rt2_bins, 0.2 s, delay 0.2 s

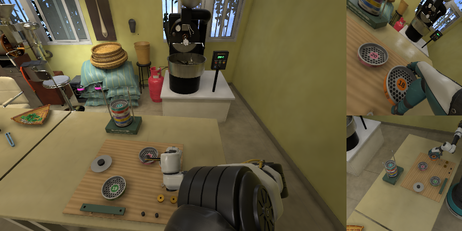R 251 -462 85, 3 -7 -100, 39 -92 7, 96, tips 15 -13 121, 21 110 121, 4 106 125, -13 103 122, -28 101 104. Base. Head -62 38. Camera 29 -81 747, 37 -69 -62, -88 -47 0

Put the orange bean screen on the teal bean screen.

0 129 128 128 128 128 128 14 128 128 128 128 128 128 128 128 128 128 128 128 128 128 128 128 128 128 128 128
